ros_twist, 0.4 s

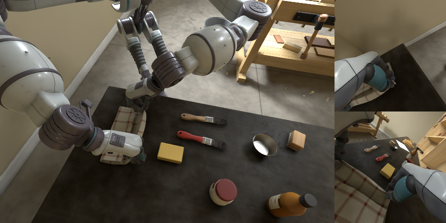R 735 -473 48, 3 4 -100, 60 80 5, 0, tips 21 46 154, 30 64 155, 5 61 153. L 564 -346 46, 3 4 -100, 61 79 6, 0, tips 20 -47 154, 31 -63 155, 6 -64 154. Camera 963 -500 621, -46 33 -82, 54 84 3

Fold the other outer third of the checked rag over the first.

right_twist: {linear: {x: -0.064, y: -0.086, z: 0.041}, angular: {x: 0.32, y: -0.25, z: 0.00}}
right_gripper: {position: 0.000}
right_thumb: {thumb_x: 0.000, thumb_y: 0.000, thumb_z: 0.000}
right_index: {index_x: 0.000, index_y: 0.000, index_z: 0.000}
right_middle: {middle_x: 0.000, middle_y: 0.000, middle_z: 0.000}
left_twist: {linear: {x: -0.064, y: -0.083, z: 0.042}, angular: {x: 0.30, y: -0.24, z: 0.00}}
left_gripper: {position: 0.000}
left_thumb: {thumb_x: 0.000, thumb_y: 0.000, thumb_z: 0.000}
left_index: {index_x: 0.000, index_y: 0.000, index_z: 0.000}
left_middle: {middle_x: 0.000, middle_y: 0.000, middle_z: 0.000}
